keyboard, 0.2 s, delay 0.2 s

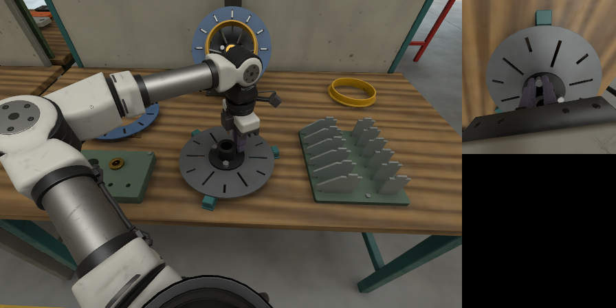R 22 442 443, 0 100 0, 42 0 -91, 14. Base. Camera 501, 0 73 68, 100 0 0

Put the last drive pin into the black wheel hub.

> f3 x14
